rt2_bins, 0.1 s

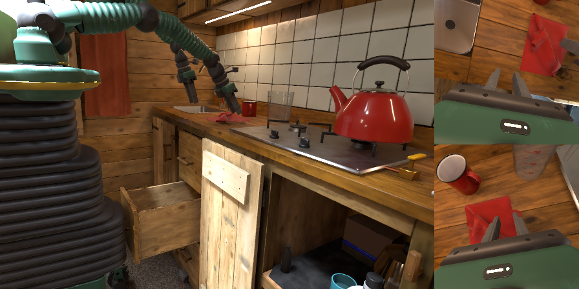R 779 -29 968, 54 5 -84, 9 -100 0, 34. L 631 140 1002, 31 -3 -95, 8 -100 5, 34. Base. Camera 164 -1095 1117, 43 87 -25, 90 -43 4

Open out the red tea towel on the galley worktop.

0 130 128 122 128 122 128 176 128 128 128 128 128 128 177 128 128 128
